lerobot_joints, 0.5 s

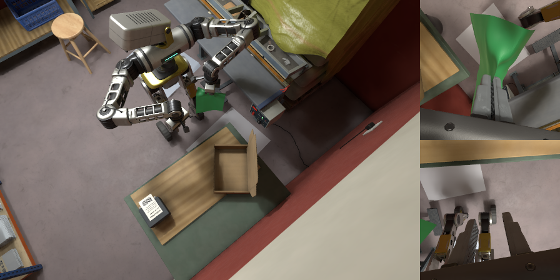R joints 108 44 -96 108 -75 93 -127, 411 -165 1061, 0 0 -100, 18 -98 0, 35. L joints 116 30 -96 113 -67 88 -53, 355 74 1084, 0 0 -100, -72 70 0, 2. Torso joints 428. Base. Camera 886 -322 2233, -26 19 -95, 59 81 0
{"right_j1.pos": 108.1, "right_j2.pos": 43.9, "right_j3.pos": -95.5, "right_j4.pos": 108.0, "right_j5.pos": -75.5, "right_j6.pos": 92.7, "right_j7.pos": -126.7, "right_grip.pos": 31, "left_j1.pos": 115.6, "left_j2.pos": 30.3, "left_j3.pos": -96.2, "left_j4.pos": 112.7, "left_j5.pos": -67.2, "left_j6.pos": 88.0, "left_j7.pos": -53.5, "left_grip.pos": 1, "t1.pos": 427.5, "forward.pos": 0.0, "left.pos": 0.0, "turn_left.pos": 0.0}

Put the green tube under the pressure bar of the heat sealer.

{"right_j1.pos": 108.3, "right_j2.pos": 44.0, "right_j3.pos": -95.5, "right_j4.pos": 108.4, "right_j5.pos": -75.4, "right_j6.pos": 92.7, "right_j7.pos": -126.4, "right_grip.pos": 31, "left_j1.pos": 115.8, "left_j2.pos": 30.4, "left_j3.pos": -96.1, "left_j4.pos": 113.0, "left_j5.pos": -67.1, "left_j6.pos": 88.0, "left_j7.pos": -53.3, "left_grip.pos": 1, "t1.pos": 427.5, "forward.pos": -29.7, "left.pos": 0.0, "turn_left.pos": 0.2}
